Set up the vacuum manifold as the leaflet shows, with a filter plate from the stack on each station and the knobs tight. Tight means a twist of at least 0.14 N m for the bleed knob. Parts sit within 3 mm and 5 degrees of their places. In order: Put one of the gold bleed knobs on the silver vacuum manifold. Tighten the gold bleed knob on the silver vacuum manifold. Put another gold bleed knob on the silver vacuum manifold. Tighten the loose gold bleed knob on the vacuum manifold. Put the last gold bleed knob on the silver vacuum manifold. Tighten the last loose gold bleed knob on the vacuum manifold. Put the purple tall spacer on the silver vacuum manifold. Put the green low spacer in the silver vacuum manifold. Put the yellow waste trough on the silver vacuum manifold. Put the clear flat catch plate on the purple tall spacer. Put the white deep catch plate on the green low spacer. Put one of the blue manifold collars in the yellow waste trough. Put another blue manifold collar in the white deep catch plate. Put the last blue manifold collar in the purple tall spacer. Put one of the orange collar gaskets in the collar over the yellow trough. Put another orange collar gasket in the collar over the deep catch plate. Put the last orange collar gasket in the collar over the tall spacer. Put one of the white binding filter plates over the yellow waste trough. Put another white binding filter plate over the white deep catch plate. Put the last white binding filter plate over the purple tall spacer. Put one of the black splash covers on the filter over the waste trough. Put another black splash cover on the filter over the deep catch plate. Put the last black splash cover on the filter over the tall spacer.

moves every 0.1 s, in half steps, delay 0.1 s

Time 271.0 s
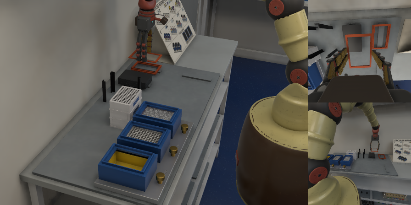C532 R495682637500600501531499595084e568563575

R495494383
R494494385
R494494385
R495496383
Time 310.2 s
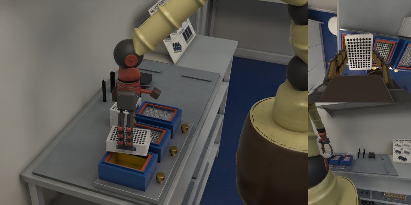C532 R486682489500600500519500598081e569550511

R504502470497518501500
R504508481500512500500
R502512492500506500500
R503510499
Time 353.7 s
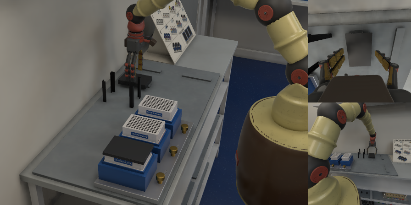C532 R484706639500600499531500595106e556581584

hold
R501506498
R501514498
R501518498
R501510498502500501500
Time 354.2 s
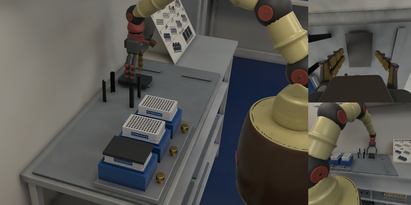C532 R484708639500600499531501595106e555583584

R502504497
hold
hold
R501496498500500500476
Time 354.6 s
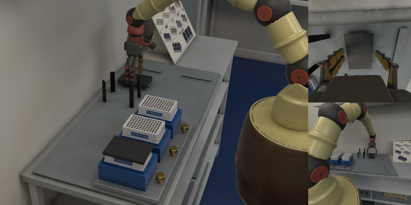C532 R484709639500600500531500595106e555583584

hold
hold
R504496498
hold
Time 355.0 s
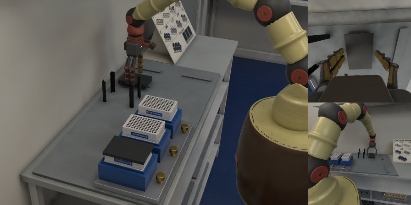C532 R484710639500600500531500595106e555583584

hold
hold
hold
hold
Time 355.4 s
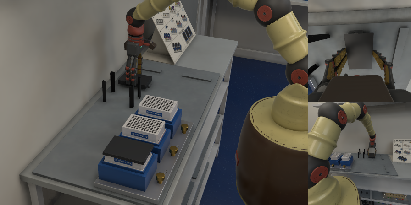C532 R484710639500600500531500595089e555583584

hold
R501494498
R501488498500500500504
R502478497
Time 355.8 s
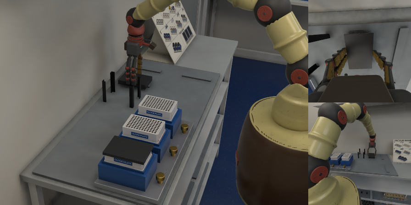C532 R484709639500600500531500595089e555583584

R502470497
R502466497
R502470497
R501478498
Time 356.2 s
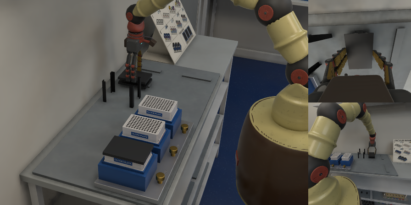C532 R484704639500600500531500595089e556580583

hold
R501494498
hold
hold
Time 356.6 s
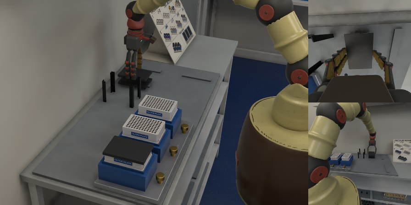C532 R484703639500600500531500595089e556579583

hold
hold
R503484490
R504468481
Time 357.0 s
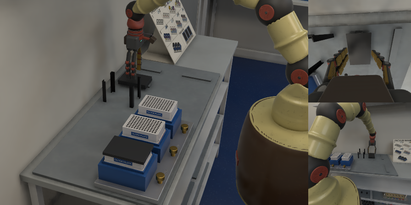C532 R484703639500600500531500595083e556579582

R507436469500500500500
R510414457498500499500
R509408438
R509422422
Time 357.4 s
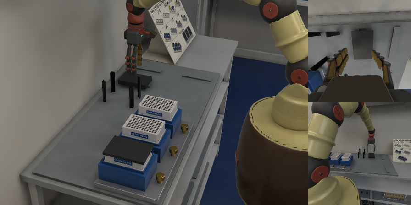C532 R485690632500600499531501595083e561568576

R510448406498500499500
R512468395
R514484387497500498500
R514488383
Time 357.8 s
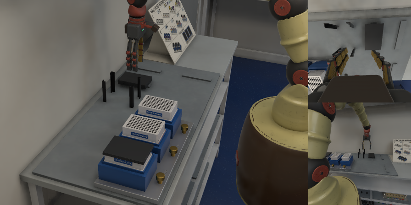C532 R487681613500600499531501595083e566558564

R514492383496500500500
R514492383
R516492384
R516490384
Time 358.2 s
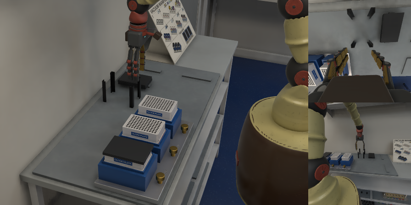C532 R489680589500600498531502595083e570552552

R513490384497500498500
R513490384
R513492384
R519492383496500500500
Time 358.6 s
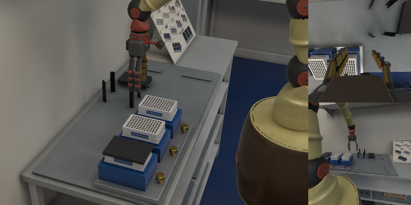C532 R491679566501600497531502595083e574547542

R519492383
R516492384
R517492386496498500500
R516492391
